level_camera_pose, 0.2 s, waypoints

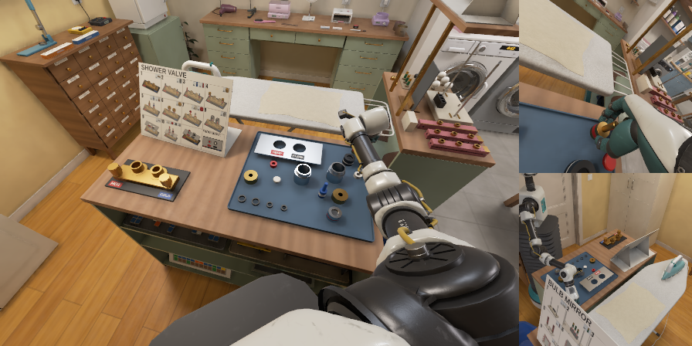R 404 600 635, 0 100 0, 57 0 82, 23, tips 15 27 124, 24 65 126, 6 66 125, -10 40 63, -21 39 57. Base. Head -25 50. Camera 642, 0 77 63, 100 0 0
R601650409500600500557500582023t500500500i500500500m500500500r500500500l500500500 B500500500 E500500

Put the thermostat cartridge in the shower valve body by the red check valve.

R601649409500600500557500582008t501511498i499493498m500495499r500500498l501501497
